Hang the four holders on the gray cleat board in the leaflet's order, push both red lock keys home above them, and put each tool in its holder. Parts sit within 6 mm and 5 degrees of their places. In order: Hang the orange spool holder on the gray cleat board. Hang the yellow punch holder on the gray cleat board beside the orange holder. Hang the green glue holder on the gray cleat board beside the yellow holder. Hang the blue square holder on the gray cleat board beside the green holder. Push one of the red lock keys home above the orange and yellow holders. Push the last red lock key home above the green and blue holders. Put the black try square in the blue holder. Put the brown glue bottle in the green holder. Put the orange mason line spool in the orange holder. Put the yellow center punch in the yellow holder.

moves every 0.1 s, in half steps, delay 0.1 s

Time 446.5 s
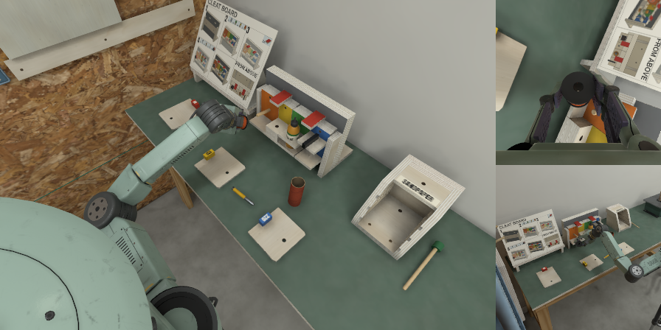C551 R485659429520571568514429570047e407649335

R526484485487460458500
R523492493486462462500
R520492498490468467500
R516496504491474471500
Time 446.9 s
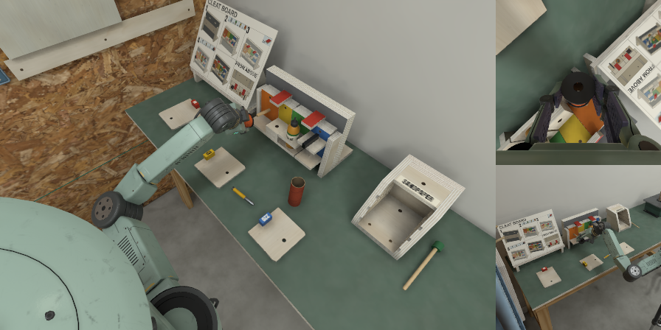C551 R490655425522571567473438574047e410652337

R513498506493478477500
R509502505494484485500
R505502505497490490500
R502500502
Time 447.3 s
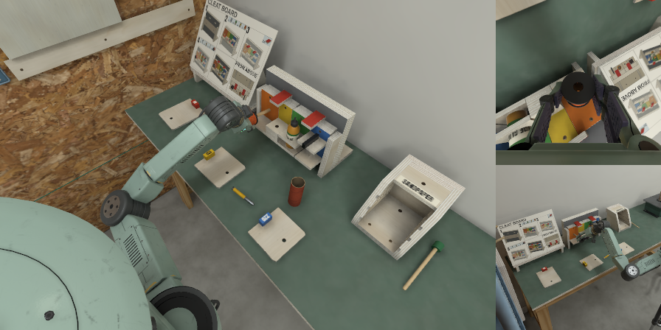C551 R493655426523571567451449571047e413654340

R502498500500498498500
hold
hold
hold
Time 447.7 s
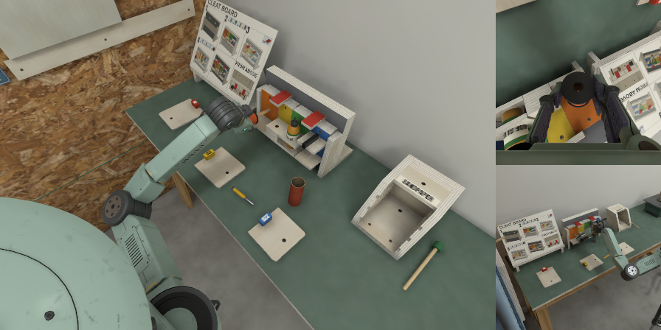C551 R493655427523570567448450570047e414655340

hold
R500500500
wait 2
R505502505
R511502509
R515502512
R514502514
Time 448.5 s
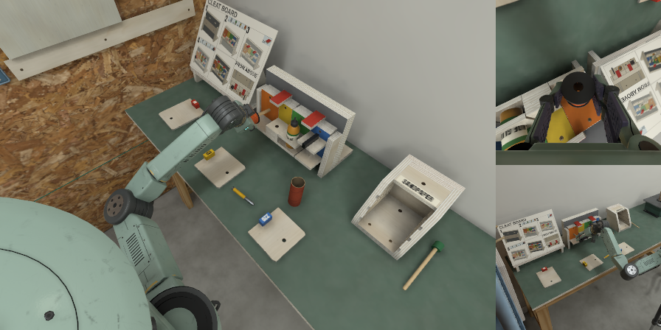C551 R495655428523570567448450570047e415655341

R512502514
R513502512
hold
hold
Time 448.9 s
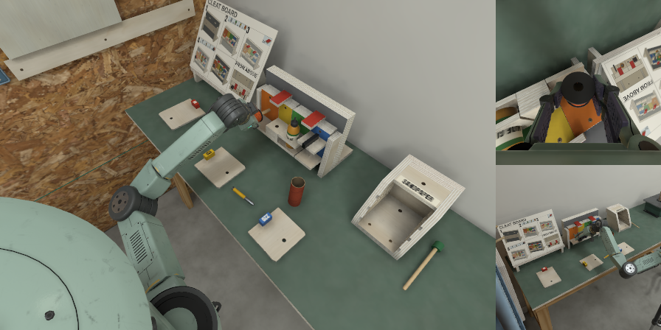C551 R498656430523570567448450570047e417654343

hold
R507502507
R516504514
R524504519
R526504521
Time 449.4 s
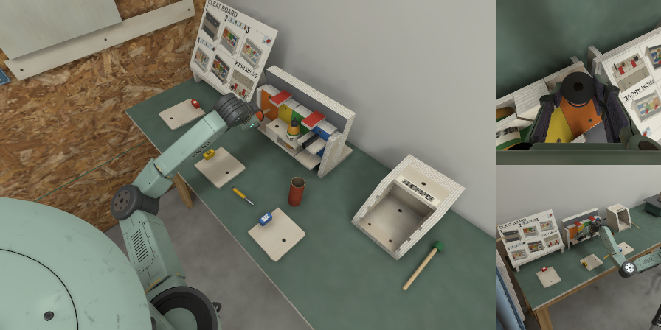C551 R499656432523570567448450570047e419654344

R526504521
R526504521
R522502519
R518502516
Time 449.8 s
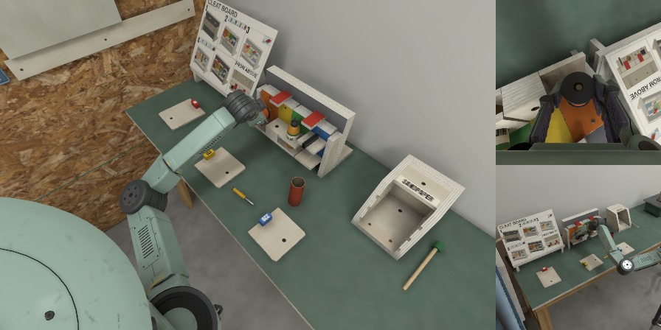C551 R504657436523571567448450570047e424653347

R511502509
hold
hold
hold
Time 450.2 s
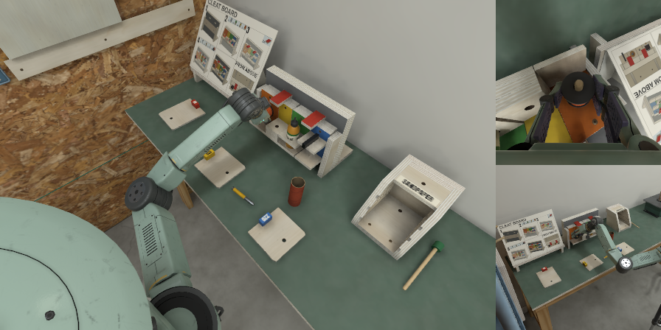C551 R507658438523570567448450570047e427653348

R500500500500502500515
R500500500500502500508
R500500500500500500500
R500500500
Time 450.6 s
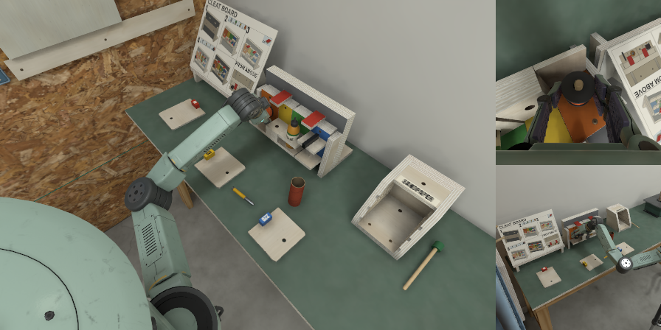C551 R507658438524570567449450570056e427653348

R500498498
R495488489
R492476479
R488462464e489496495
